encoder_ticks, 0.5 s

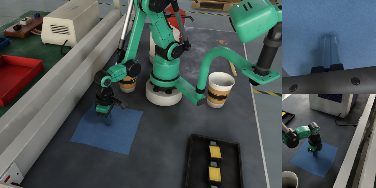R joints -9 28 160 0 90 56, 258 42 13, 0 0 -100, 72 69 0, 0. Camera 442 575 587, -39 -67 -63, -86 50 1
1944,2367,3871,2048,3072,2680,0

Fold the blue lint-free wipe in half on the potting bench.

1939,2351,3846,2048,3072,2684,40
